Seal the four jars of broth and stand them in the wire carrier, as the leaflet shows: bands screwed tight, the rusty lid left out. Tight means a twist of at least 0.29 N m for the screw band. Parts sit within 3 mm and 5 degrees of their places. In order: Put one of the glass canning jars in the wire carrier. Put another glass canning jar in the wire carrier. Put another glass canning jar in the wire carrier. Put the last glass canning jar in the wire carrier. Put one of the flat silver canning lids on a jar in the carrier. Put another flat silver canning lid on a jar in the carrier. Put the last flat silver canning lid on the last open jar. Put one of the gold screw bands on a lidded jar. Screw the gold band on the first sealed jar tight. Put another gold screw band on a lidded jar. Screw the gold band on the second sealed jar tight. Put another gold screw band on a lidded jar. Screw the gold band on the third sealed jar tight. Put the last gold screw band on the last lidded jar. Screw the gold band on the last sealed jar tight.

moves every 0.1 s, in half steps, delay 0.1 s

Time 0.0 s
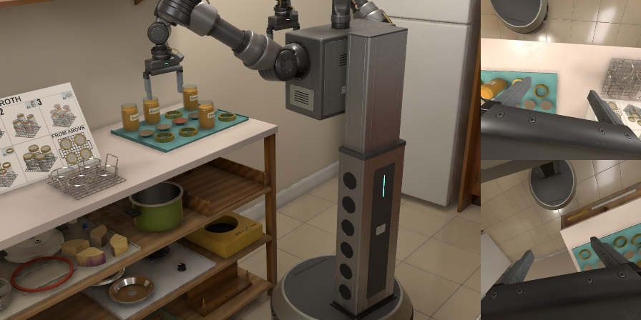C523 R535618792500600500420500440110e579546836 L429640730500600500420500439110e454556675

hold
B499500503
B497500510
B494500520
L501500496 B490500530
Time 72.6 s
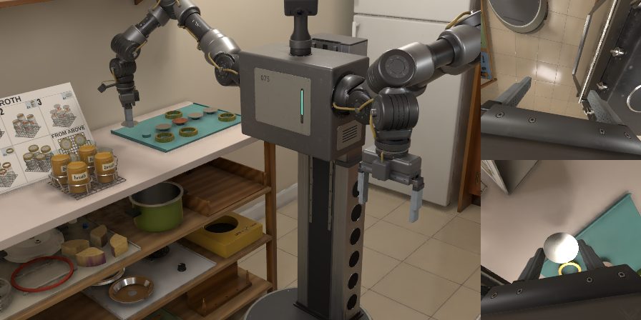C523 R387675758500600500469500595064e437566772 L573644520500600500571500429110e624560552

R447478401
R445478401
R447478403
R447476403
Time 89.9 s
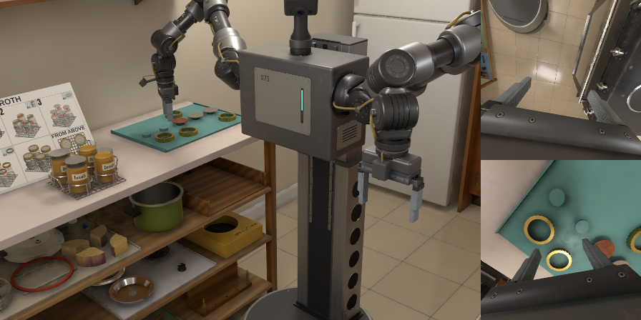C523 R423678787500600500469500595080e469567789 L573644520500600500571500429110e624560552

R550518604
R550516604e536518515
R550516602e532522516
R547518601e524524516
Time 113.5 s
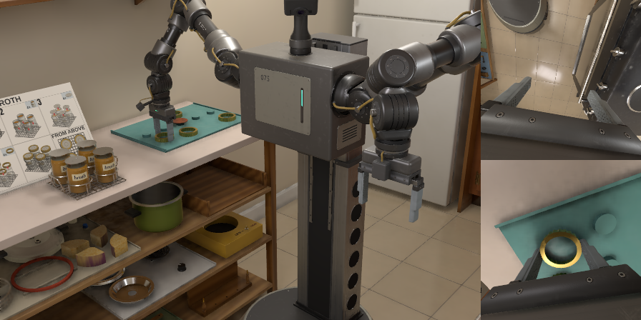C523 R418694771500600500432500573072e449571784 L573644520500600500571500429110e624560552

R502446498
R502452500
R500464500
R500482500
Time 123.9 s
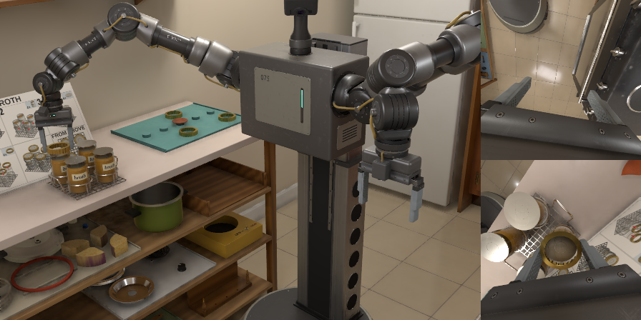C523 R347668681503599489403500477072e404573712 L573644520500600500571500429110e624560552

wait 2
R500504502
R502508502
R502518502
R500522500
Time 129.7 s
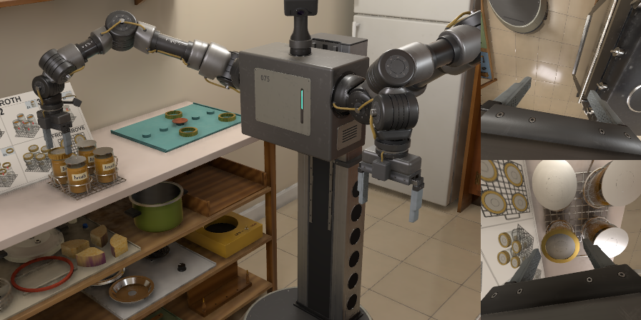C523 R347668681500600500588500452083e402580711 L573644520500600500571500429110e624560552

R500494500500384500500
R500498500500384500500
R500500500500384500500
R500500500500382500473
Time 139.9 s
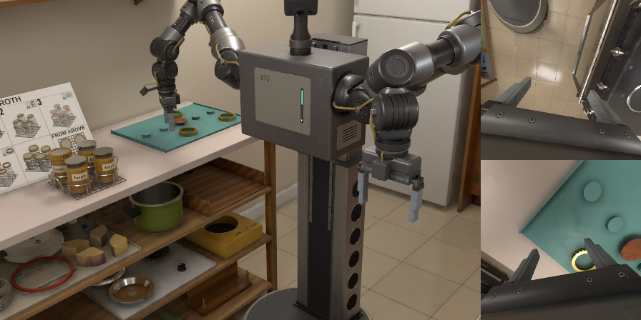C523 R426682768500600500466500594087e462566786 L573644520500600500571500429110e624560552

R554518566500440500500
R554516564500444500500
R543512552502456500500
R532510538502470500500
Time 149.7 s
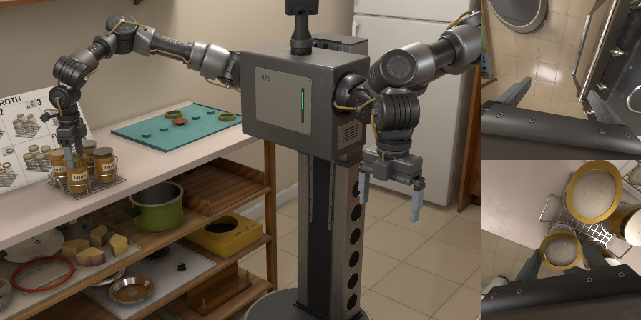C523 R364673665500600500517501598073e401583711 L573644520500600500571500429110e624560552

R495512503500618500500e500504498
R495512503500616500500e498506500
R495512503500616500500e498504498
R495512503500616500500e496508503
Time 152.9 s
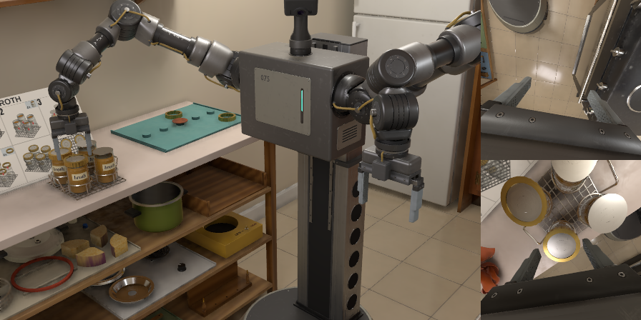C523 R364668665500600500590500544082e406571706 L573644520500600500571500429110e624560552

R500500500500390500500e502498500
R500500502500392500500e499504504
R498500500500392500500e500500500
R500500500500392500500e498500502
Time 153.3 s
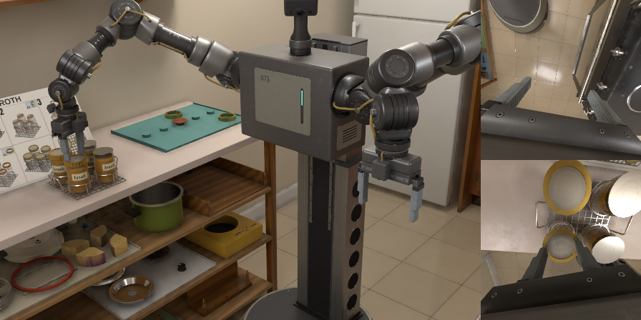C523 R364667665500600500535500594055e406570706 L573644520500600500571500429110e624560552

R500500500500390500500e498500500
R500500500500392500500e500500500
R500500500500392500500e502500500
R500498500500392500500e504496499
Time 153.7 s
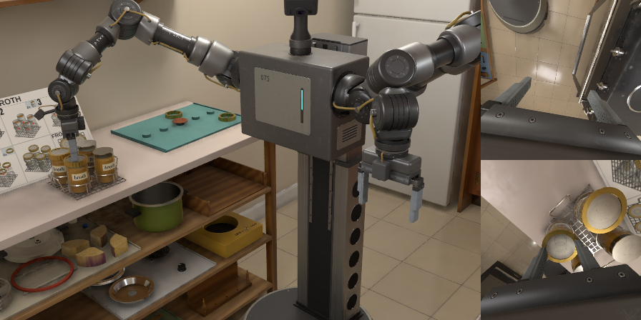C523 R364668665500600500461500592055e406570706 L573644520500600500571500429110e624560552

R500498502500394500500e500500502
R500500500500410500500e500498502
R500500500500432500500e502496498
R500500500500460500500
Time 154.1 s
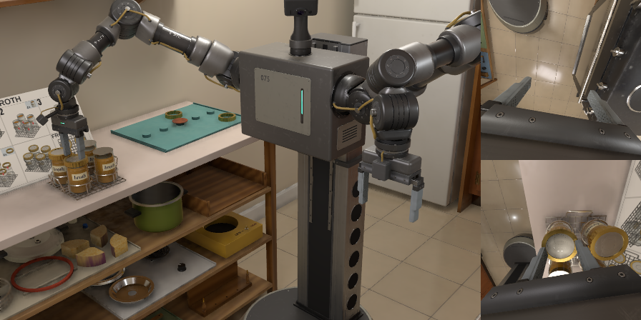C523 R364667665500600500412500548055e406570706 L573644520500600500571500429110e624560552

hold
hold
hold
R502508500
R502516500
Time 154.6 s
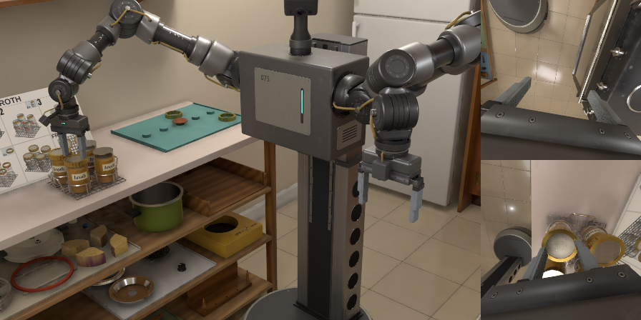C523 R364667665500600500407500537055e407569705 L573644520500600500571500429110e624560552

R500524502
R496526503500504500500
R496528503500524500500
R496528503500552498500
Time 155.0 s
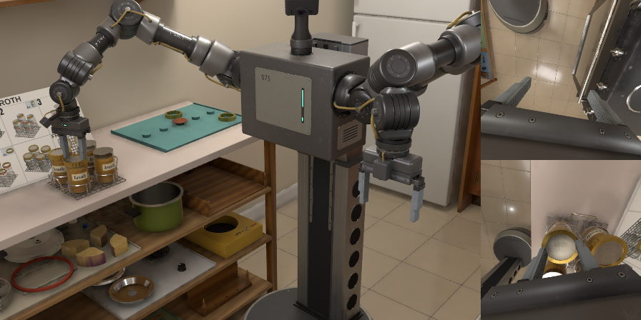C523 R365669665499600500408500538055e406570705 L573644520500600500571500429110e624560552

R497528505500582498500
R497528505500604498500
R499528504502616498500
R499528504502618498500
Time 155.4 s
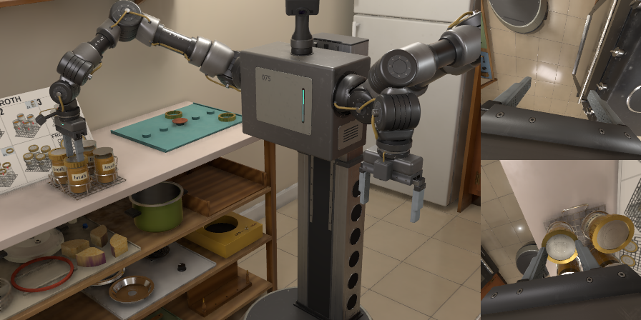C523 R365669665499600499437500578055e405572707 L573644520500600500571500429110e624560552

R499528504500620498500e483538518
R499528504500618498500e484540520
R499528504500620498500
R500528502500620498500
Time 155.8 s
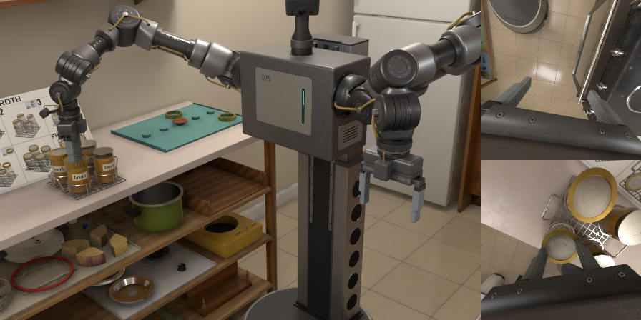C523 R365669665499600500512500599055e403577710 L573644520500600500571500429110e624560552

R500532502500618498500
R498536502500618498500
R498540502498618498500e489528508
R497544505498620498500e491526508
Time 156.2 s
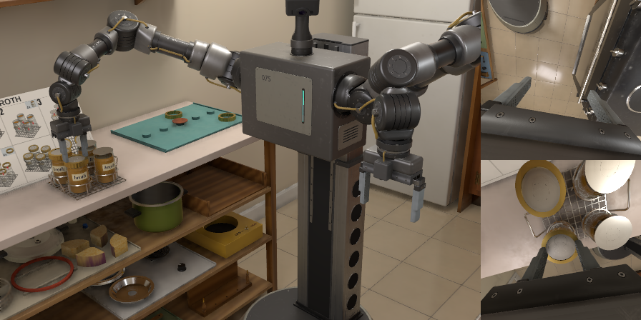C523 R365669665499600500581500559055e401581711 L573644520500600500571500429110e624560552

R497546505500620498500e493520506
R495548505500620498500
R497548505500618498500e493522504
R497548505500620498500e493524504
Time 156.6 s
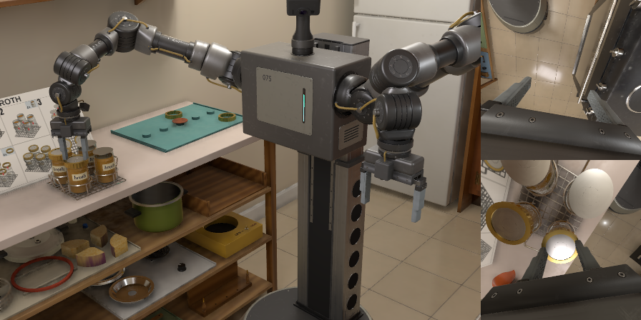C523 R365669665499600500598501482055e401582711 L574644520499600500571500429110e624560552

R496548503502620498500e494518499
R493548504502616498500e492522500
R491548506502600498500
R491548508502578498500
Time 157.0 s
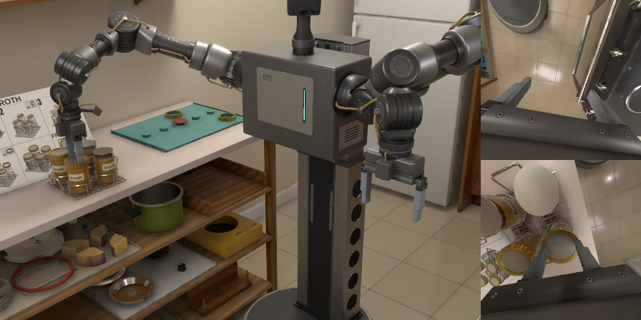C523 R365669664499600499555500417055e401582711 L574644520499600500571500429110e624560552

R493548507502552498500
R493548507502532498500
R493548507502518498500
R493548507502512498500
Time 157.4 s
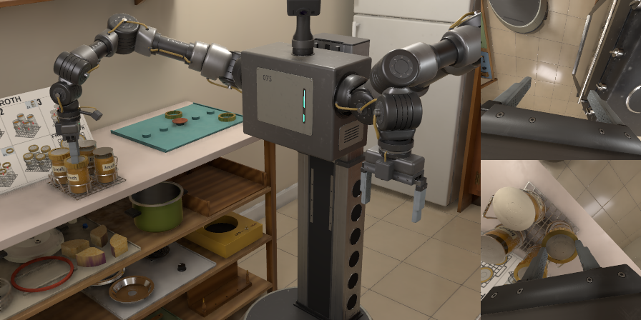C523 R365669664499600500519500402055e401583711 L574644520499600500571500429110e624560552

hold
hold
R495536507
R497522505e502494502
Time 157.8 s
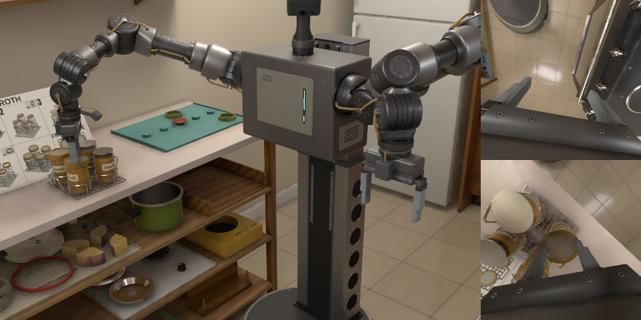C523 R365669664499600500515500401055e400583711 L574644520499600500571500429110e624560552

R499516504e504490501
R501510504500502498500
R501508504
hold
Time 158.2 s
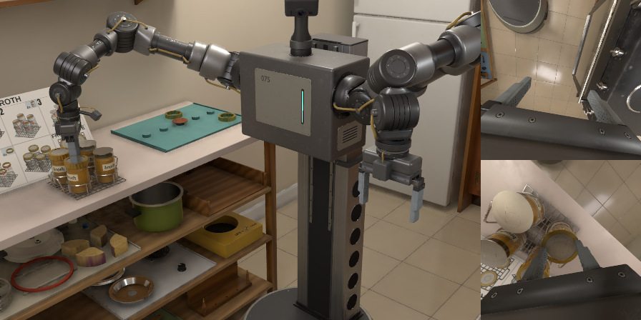C523 R365669664500600500515500401055e401581711 L573644520500600500571500429110e624560552

hold
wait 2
R499508504
R499502504
R501492504
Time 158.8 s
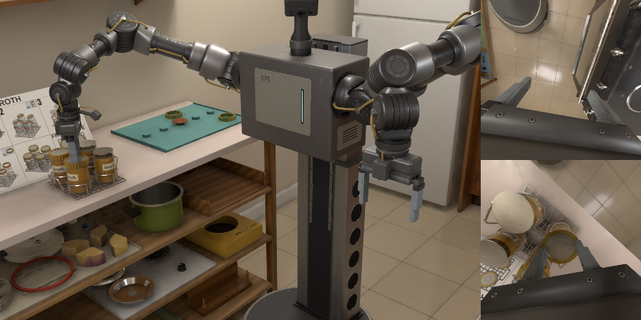C523 R365669664500600500514500401055e401581712 L573644520500600500571500429110e624560552

R500478502
R503466504500500500504
R509468523500498500500
R516478548500494500505
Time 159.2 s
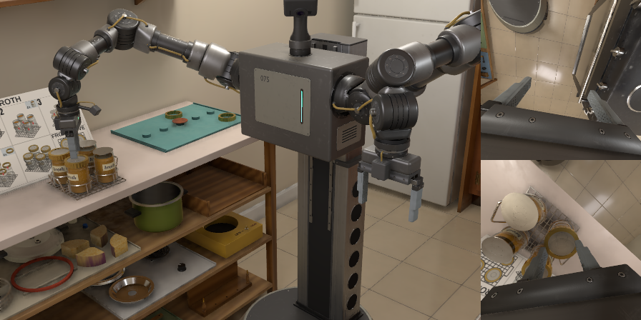C523 R365665665500600500514500401055e402579712 L572644520500600500571500429110e624560552

R522494579500482500500e514484579
R529502600500468500505e523480591
R533506610500458500500e527490603
R535508611502452500504e528504608
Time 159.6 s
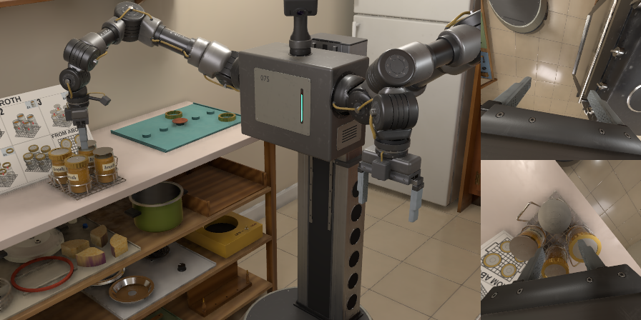C523 R370663681500600499529500404065e405575726 L572644520500600500571500429110e624560552

R535510611502446500500e532506604
R536512613502442500504e541502598
R535514611502442500500e547498590
R535516611502440500504e549506590
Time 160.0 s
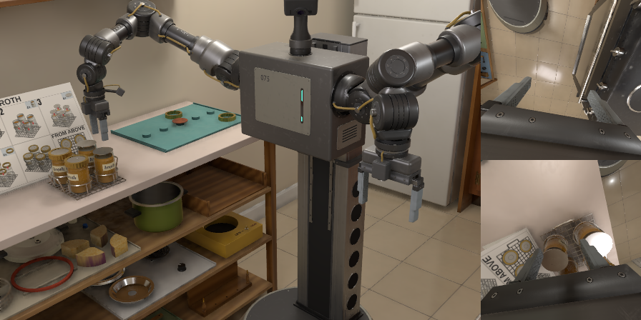C523 R377665703500600500562500422073e412576748 L573644520500600500571500429110e624560552

R532514608502440500500e551500579
R530514606502438500504e554498573
R530514604502438500500e558494566
R531514600502440500504e558490555
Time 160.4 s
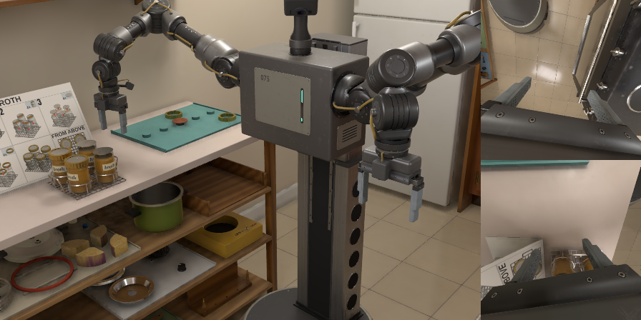C523 R384668725500600499589500454081e422577765 L573644520500600500571500429110e624560552

R531512600502440500500e559480547
R530512598502440500503e557474537
R530514596500438500500
R530514594500440500500
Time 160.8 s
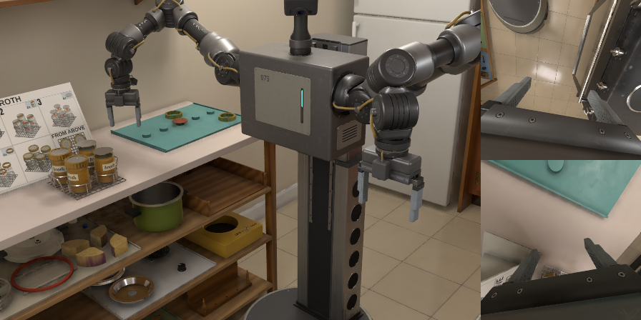C523 R390671744500600500600500495088e434574775 L573644520500600500571500429110e624560552

R528512594502440500500
R528514596502438500500
R530514594500438500500
R530514594500438500500
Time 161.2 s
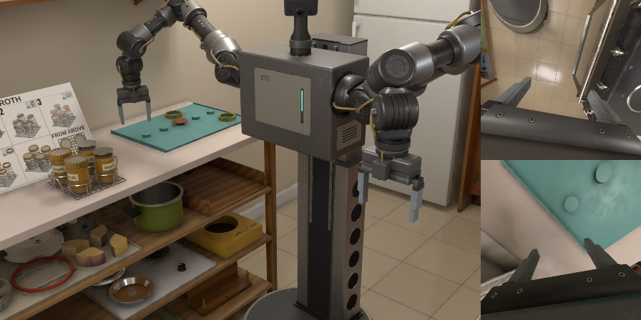C523 R396674763500600500593500537088e444569779 L573644520500600500571500429110e624560552

R530514596500440502500
R530514596500440502500
R530514598500440500500
R530516598502438500500
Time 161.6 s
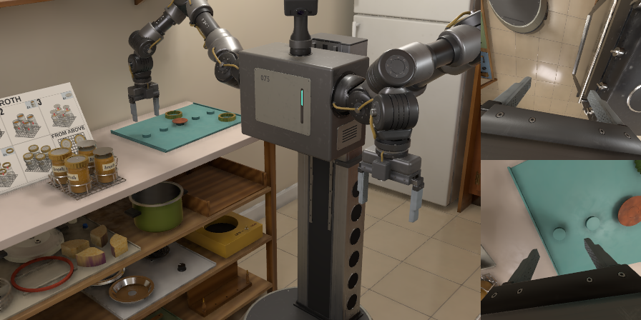C523 R402677782500600499570501571088e451567782 L573644520500600500571500429110e624560552

R531516602502438500500
R534518607500438502500
R535518609500440500500
R534518614500442500500
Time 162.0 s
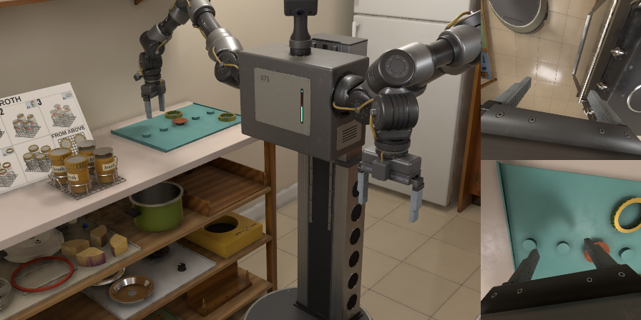C523 R408680803500600499534501594088e453567783 L573644520500600500571500429110e624560552

R531518612502444500500
R533518610502448502500
R532518606500452502500
R530514598500460500500
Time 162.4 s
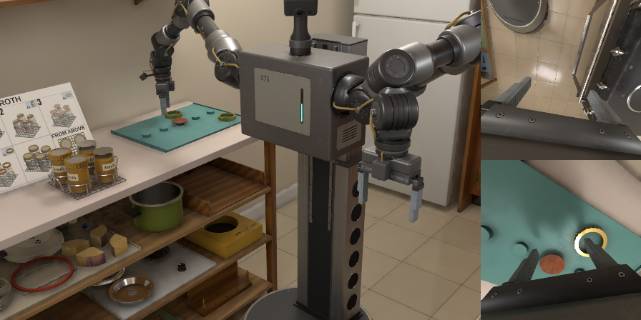C523 R415684825500600500497500600088e452573786 L572644520500600500571500429110e624560552

R524510577502470500500
R517506552502482500500
R507504525502490502500
R504502509
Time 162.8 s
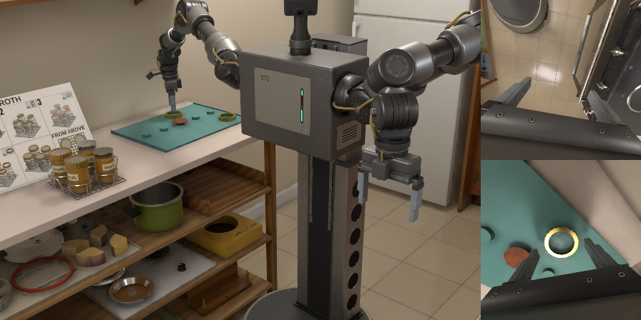C523 R419686839500600500478500598088e451580789 L573644520500600500571500429110e624560552

R500500502500500500500
hold
R500500500
hold
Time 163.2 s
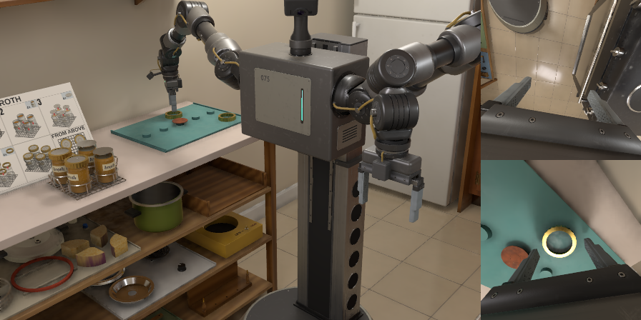C523 R419686839500600500477500597088e451581790 L573644520500600500571500429110e624560552

R500508498
R501524496
R501538496
R500542498
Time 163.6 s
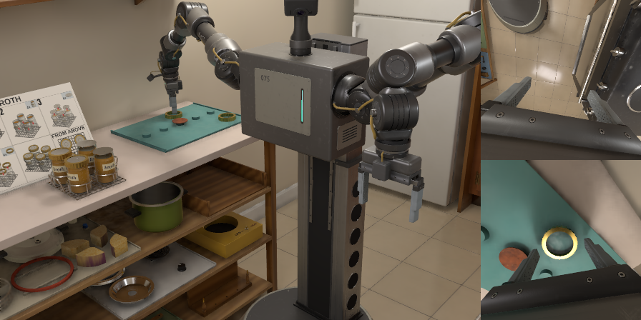C523 R420689839500600500478500597088e451582790 L573644520500600500571500429110e624560552

R500532500
R500516498
hold
hold
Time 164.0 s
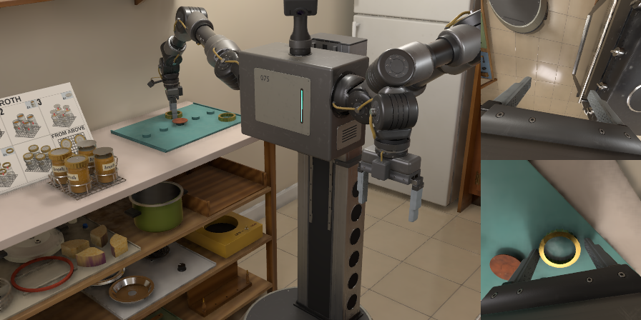C523 R419695839500600500478500597088e450587791 L572644520500600500571500429110e624560552

R500500500500500500471
hold
hold
hold
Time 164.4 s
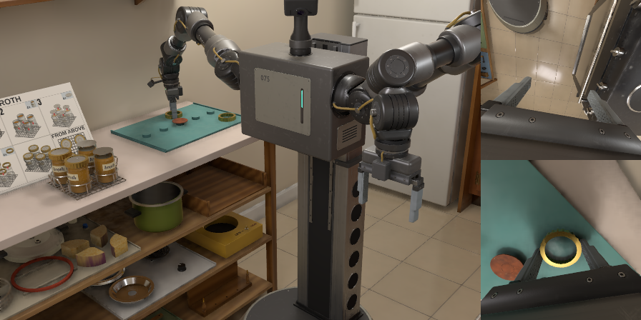C523 R419694839500600500478500597072e450587791 L573644520500600500571500429110e624560552

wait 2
R500492500
R500480500
R500464500
R502448500
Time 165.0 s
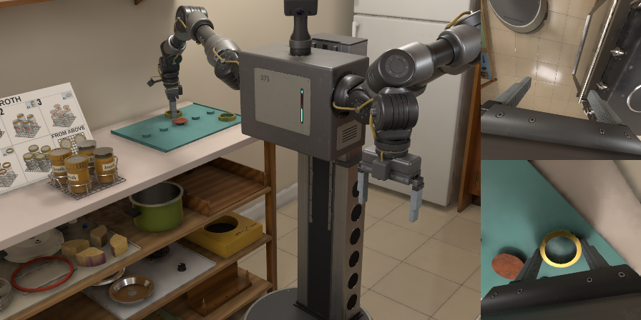C523 R419693839500600500478500597072e450586791 L573644520500600500571500429110e624560552

R502444500
R500454500
R500474500
R498490500
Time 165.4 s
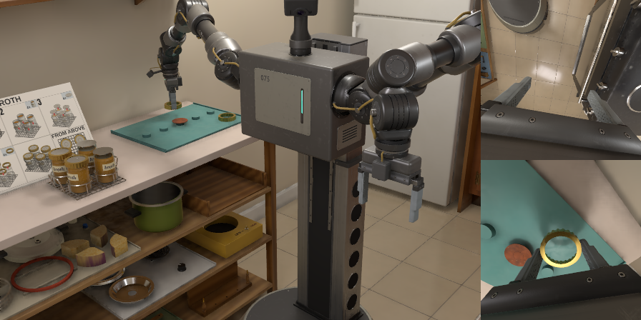C523 R420683839500600500478500597072e452579789 L573644520500600500571500429110e624560552

hold
R500500500
hold
hold
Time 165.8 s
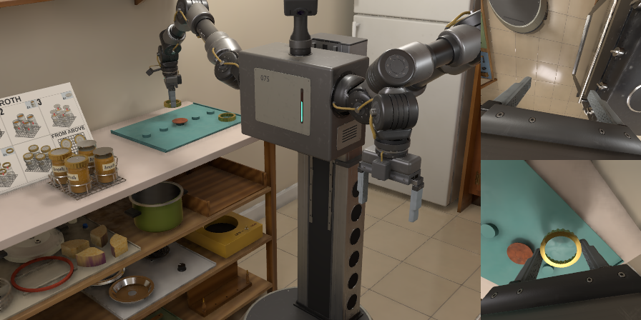C523 R419682839500600500478500597072e452578788 L573644520500600500571500429110e624560552

hold
R492498483500496500500
R485496464500492500500
R475490436500484500500
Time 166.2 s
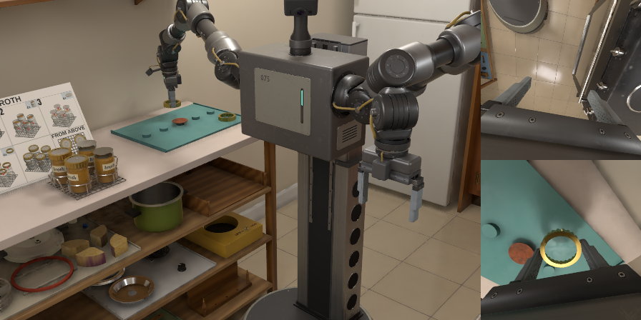C523 R418682837500600500476500597072e452577788 L573644520500600500571500429110e624560552

R468484415500476500500
R461482398500470500500e484450462
R458482394500466500500
R457484390498462500500
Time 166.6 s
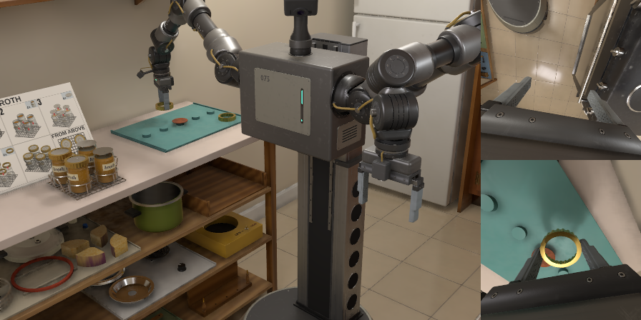C523 R412679820500600500460500592072e449569782 L573644520500600500571500429110e624560552

R457484392498460500500
R457482392498458500500
R455480393498458500500
R458482394500456500500
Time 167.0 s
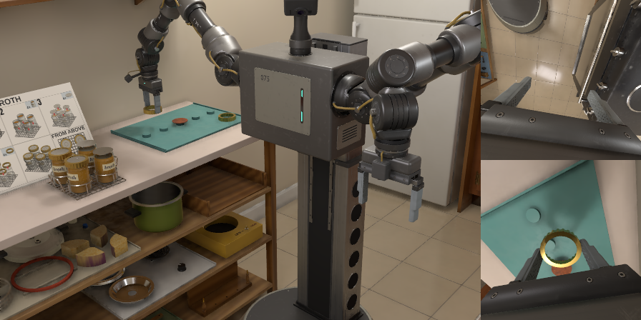C523 R403675798500600500436500577072e444560773 L573644520500600500571500429110e624560552

R458482394500454500500
R460482394498454500500
R458480394498454500500
R460482394498454500500
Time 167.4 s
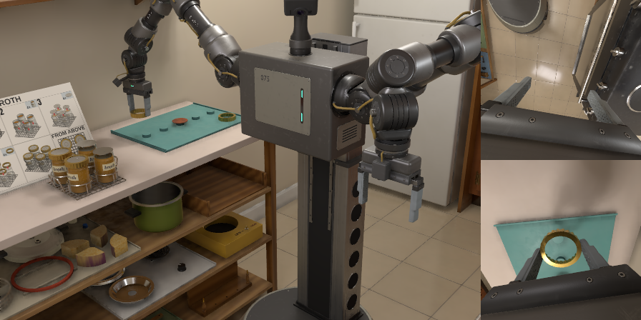C523 R395672777500600500415500553072e439555763 L573644520500600500571500429110e624560552

R457482392500454500500
R457484392500456500500
R455484391500456500500
R457482390498458500500e474496452
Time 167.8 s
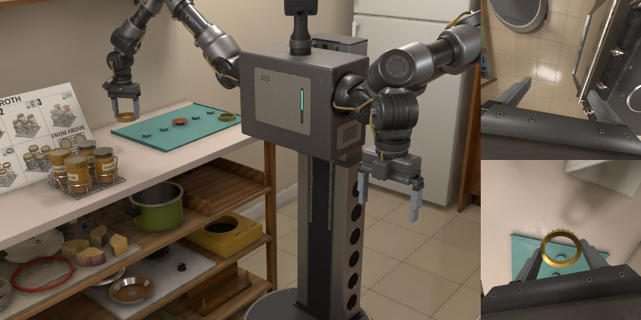C523 R386668755500600500403500524072e433551752 L573644520500600500571500429110e624560552

R458482394498460500500e478506474
R458482394498462500500e476514481
R458482396500464500500e471518477
R459484400500468500500e468518472
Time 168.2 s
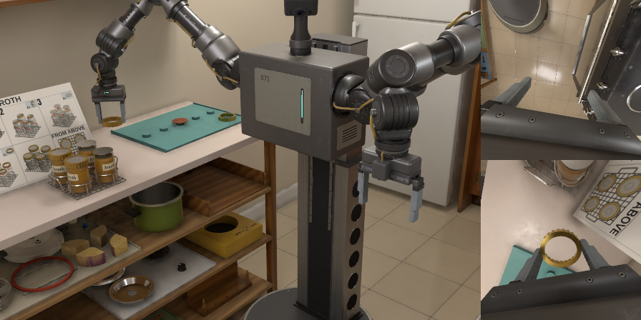C523 R378665734500600500400500496072e428552744 L573644520500600500571500429110e624560552

R464486405500472500500e469518468
R473488426500480500500e475512466
R481492449500488500500e483508477
R491494475e492504491
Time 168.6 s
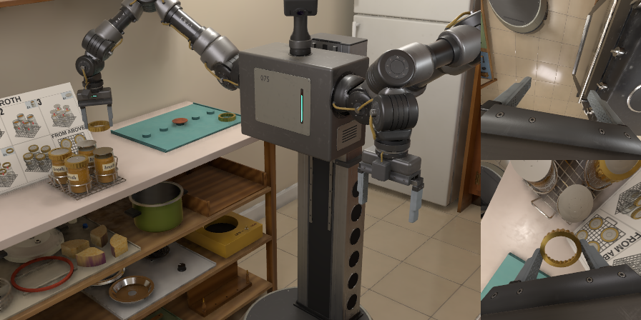C523 R371662717500600501402500479072e422555738 L572644520500600500571500429110e624560552

R496498493498498500500
R500500500
hold
hold
